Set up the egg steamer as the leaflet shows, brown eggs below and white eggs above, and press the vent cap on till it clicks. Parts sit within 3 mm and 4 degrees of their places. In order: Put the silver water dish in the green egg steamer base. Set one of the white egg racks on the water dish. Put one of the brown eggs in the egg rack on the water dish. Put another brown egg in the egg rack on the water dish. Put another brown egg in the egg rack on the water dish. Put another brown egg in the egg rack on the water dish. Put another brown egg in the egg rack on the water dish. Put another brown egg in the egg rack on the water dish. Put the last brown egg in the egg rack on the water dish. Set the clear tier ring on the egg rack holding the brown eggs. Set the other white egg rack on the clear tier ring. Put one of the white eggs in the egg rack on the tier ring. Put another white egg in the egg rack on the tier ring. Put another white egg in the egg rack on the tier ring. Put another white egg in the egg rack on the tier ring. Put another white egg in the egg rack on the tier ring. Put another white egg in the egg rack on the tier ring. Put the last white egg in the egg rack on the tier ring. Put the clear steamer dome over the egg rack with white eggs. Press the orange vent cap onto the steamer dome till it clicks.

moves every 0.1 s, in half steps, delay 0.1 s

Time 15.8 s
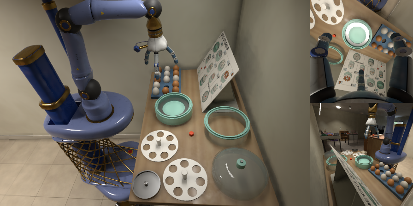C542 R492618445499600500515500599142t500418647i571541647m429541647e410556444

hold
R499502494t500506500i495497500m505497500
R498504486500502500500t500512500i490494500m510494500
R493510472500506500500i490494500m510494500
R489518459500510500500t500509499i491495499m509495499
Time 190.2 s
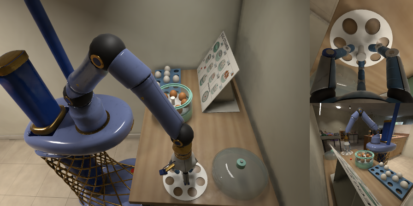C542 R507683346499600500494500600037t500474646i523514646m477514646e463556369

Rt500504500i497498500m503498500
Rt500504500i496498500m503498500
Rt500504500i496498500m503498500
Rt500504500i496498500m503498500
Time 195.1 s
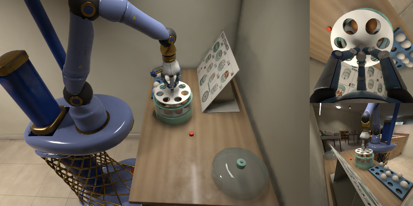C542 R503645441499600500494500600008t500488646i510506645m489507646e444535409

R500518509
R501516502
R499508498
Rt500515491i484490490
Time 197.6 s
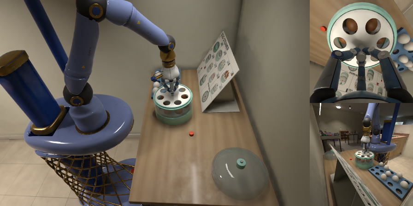C542 R503653442500600499494501600006t500489645i509506645m490507645e448538412

hold
R500500500
hold
hold
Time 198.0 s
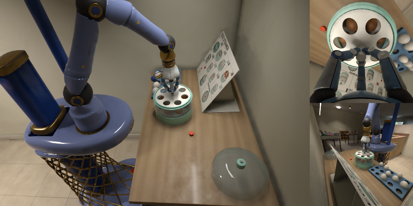C542 R503653442501600499494501600006t500489645i509505645m490506645e448538412

hold
Rt500510495i490494494m511493493
Rt500502499i498498499m503498499
Rt500499500i501500500m499500500
Rt500499500i501501500m499501500
Rt500498500i502501500m498501500
Rt500498500i502501500m498501500
Rt500492500i508504500m493504500
Rt500487501i512507501m488506501
Rt500485501i514508501m487507501
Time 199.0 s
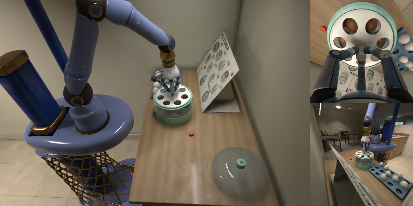C542 R503653442501600499494501600023t500480646i516510646m483510646e448538412

hold
hold
hold
Rm499501500
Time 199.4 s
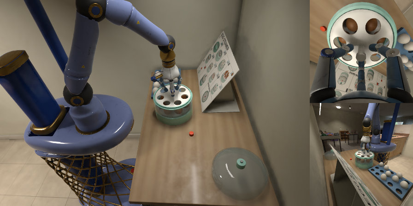C542 R503653442501600499494501600045t500469647i526515647m474515647e448538412

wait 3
R500492500
R499482498
R497470499
R499458503
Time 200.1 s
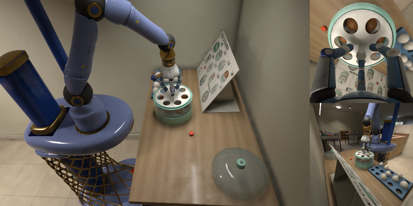C542 R502650442501600499494501600045t500469647i527515647m474516647e446536412

R499456512
R498460523
R495478545498498501500
R494496567
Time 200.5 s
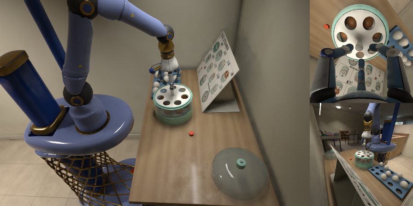C542 R502642445501600499494501600045t500469647i527515647m474516647e443535411

R493506583501498502500
R490506591503496501500
R489508592
R490510591
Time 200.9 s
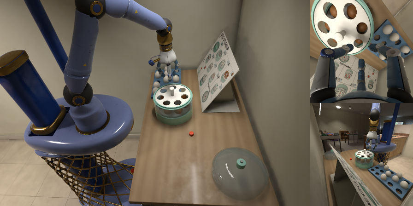C542 R501642462500600499492501600045t500469647i527515647m474516647e447538418

R493518588502498499500
R491526588503496501500
R491532587
R491536582502498499500
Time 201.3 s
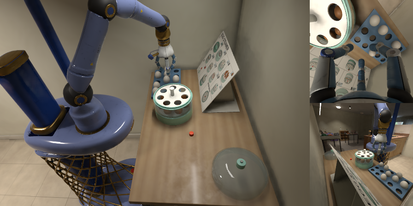C542 R498647484499600499490501599045t500469647i527515647m474516647e454547431

R492540579502496499500
R493542577
R494542567
R495542554502498499500
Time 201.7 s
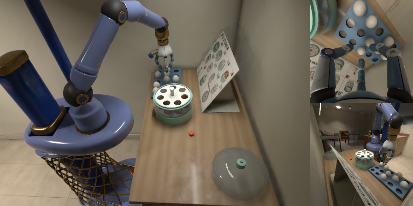C542 R497655500499600499488501599045t500469647i527515647m474516647e457554441

R497540535
R499538521
R498538510
R497538504
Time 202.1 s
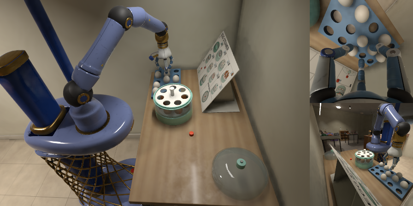C542 R496664509499600499487500599045t500469647i527515647m474516647e460562448

R500530500
R502520499
R500508500
hold
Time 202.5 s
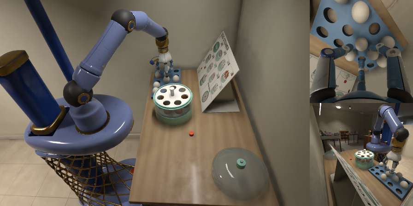C542 R496671509499600500487500599045t500469647i527515647m474516647e461566450

hold
hold
hold
R500506500
R500514500
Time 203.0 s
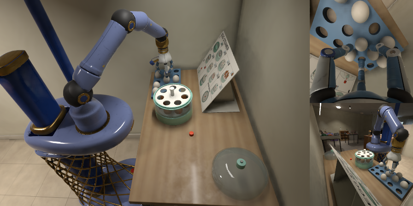C542 R496671509499600500487500599045t500469647i527515647m474516647e461565450

R500522500
R499528498
R501528497
R501526497
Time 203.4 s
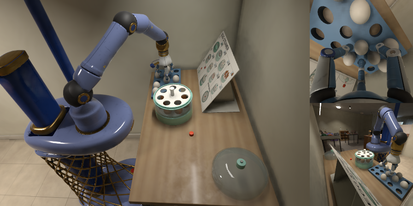C542 R496677509499600500487500599045t500469647i527515647m474516647e462569451

R500524500
R500518500
hold
R499502498
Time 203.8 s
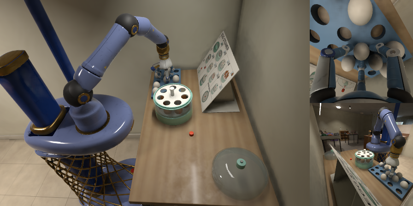C542 R496681509499600500487500599045t500469647i527515647m474516647e463571452

hold
hold
Rt500503500i498499500m502498500
Rt500505500i496497500m504497500
Rt500505500
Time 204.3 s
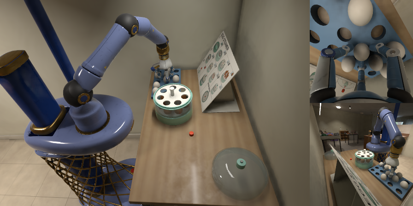C542 R496681509499600500487500599041t500472647i525515647m475514647e463571452

Rt500505500i496498500m504498500
Rt500502499i497499499m503499499
Rt500505498i493496497m507496497
Rt500506497i491495496m509495496
hold
Rt500506498
Ri492496497
hold
R500498500
R502490499
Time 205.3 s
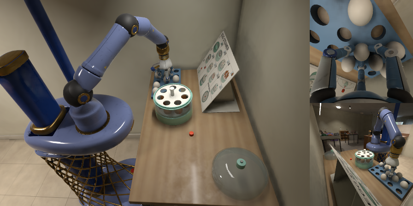C542 R496681509499600500487500599037t500474646i523513646m477513646e463571452

R502480499
R500464500
R498450501
R500444500
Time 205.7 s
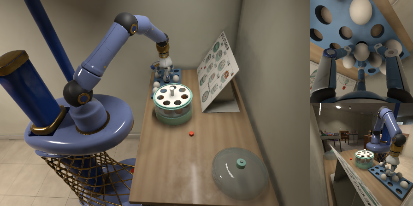C542 R496677509500600500487500599037t500474646i523513646m477513646e462568451

R501442497
R501442493
R500444487
R502444472
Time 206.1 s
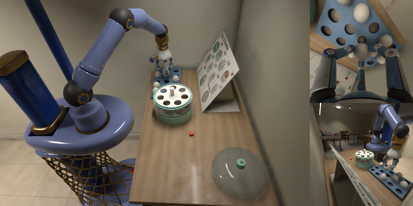C542 R496664508500600500487500599037t500474646i523513646m477513646e460562447

R506444457
R509442440
R512442428
R511442421
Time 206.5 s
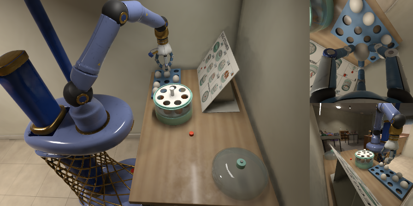C542 R498650497500600500487500599037t500474646i523513646m477513646e456550436

R512442419
R512450414
R513462412
R515474406
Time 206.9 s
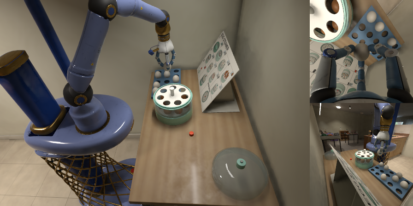C542 R500640481500600501487499599037t500474646i523513646m477513646e451542426

R516484404
R515492402
R514498400
R516500404
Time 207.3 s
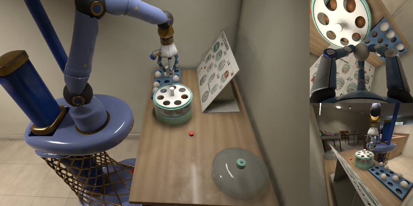C542 R503636457500600501487499599037t500474646i523513646m477513646e444536413

R518502403
R518502407
R515500415
R510506433
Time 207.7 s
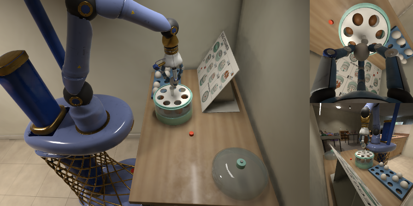C542 R507636436499600501487499599037t500474646i523513646m477513646e442534406

R506514453
R505526473
R502532490
R501536497
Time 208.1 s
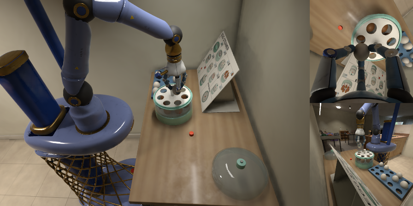C542 R508641427499600500487500599037t500474646i523513646m477513646e444535405

R500538500
R500538500
R500536500
R500528500
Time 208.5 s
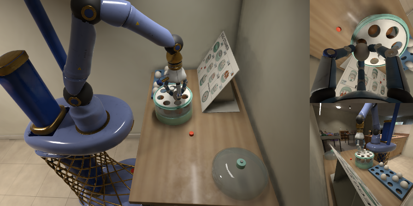C542 R509649427499600500487500599037t500474646i523513646m477513646e449537405

R499520498
R497510499
R500502500
hold
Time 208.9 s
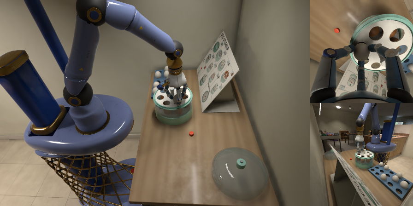C542 R509653427499600500487500599037t500474646i523513646m477513646e450538405

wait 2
R500500500
R497502499499500498500
R497504499
R498506501
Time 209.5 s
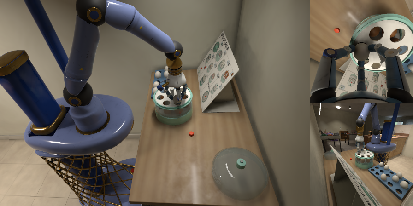C542 R508654427500600500487500599037t500474646i523513646m477513646e450538405

R500506500
R500504500
R498504501
hold
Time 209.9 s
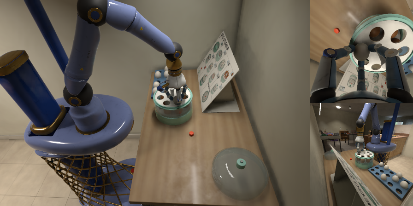C542 R508655427500600500487500599037t500474646i523513646m477513646e451538406

R500498500
hold
R500500500
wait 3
Rt500505498i494497498m506496498
Rt500502499i498499499m502499499
Rt500499500i501500500m499500500
Rt500499500i501501500m499501500
Rt500498500i501501500m499501500
Rt500498500i502501500m498501500
Rt500498500
Rt500498500
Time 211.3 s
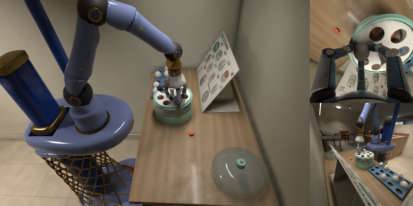C542 R508655427500600500487500599042t500471646i525515646m474514646e451538406

hold
Rt500499500m500501500
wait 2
R500492500
R500482500
R498466501
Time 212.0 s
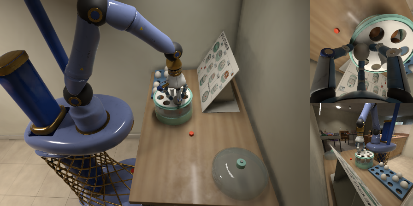C542 R508654427500600500487501599045t500470646i526515646m474515646e451538406

R498454501
R499452503
R499456512
R492472535500498500500
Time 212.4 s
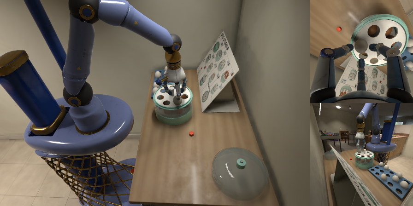C542 R508644428501600500487501599045t500470646i526515646m474515646e444535405

R484490559500496500500
R480500578500494500500
R478504588500492500500
R477504591501492502500
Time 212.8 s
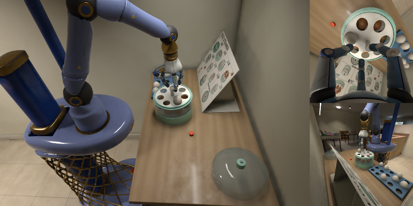C542 R505642442501600499483501599045t500469646i526515646m474515646e444535410

R477504591501494502500
R479504590502494499500
R477506591502494499500
R474508590501494502500
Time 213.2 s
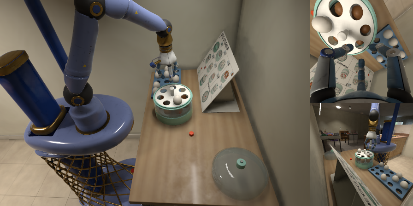C542 R500643460500600499479501598045t500469646i526515646m474515646e447537416

R474510588501492502500
R474514590502492499500
R475516587502494499500
R475522587502494499500
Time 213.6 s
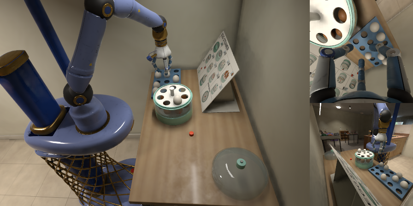C542 R494646482500600499473501596045t500469646i526515646m474515646e452544428

R477528586503494501500
R477530586503494501500
R475530587502494499500
R476530589502494499500
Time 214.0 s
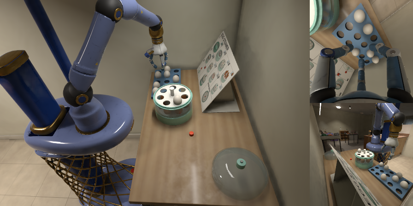C542 R489651499499600500470500595045t500469646i526515646m474515646e454550437

R480530587502494499500
R482530578500494500500
R481532562502494499500
R487534542
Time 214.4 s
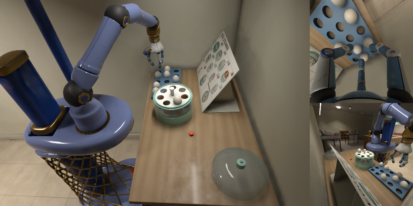C542 R485658518499600499465501594045t500469646i526515646m474515646e456561451

R493536523
R496538511
R497538504
R498530501
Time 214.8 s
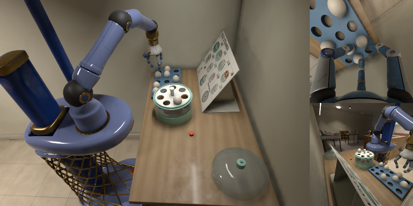C542 R482666525499600500464500593045t500469646i526515646m474515646e456568457

R500520500
hold
R499502498
hold
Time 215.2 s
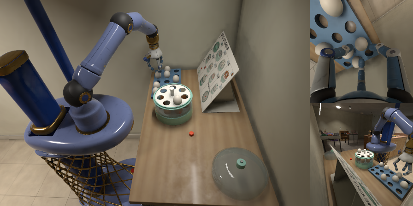C542 R482671525499600500464500593045t500469646i526515646m474515646e457570458

hold
hold
R502506499
R502514499
R500522500
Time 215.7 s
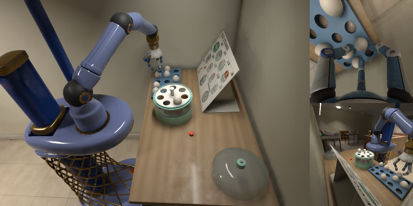C542 R482672525499600500464500593045t500469646i526515646m474515646e457571458

R499526498
R499528498
R499528498
R500522500
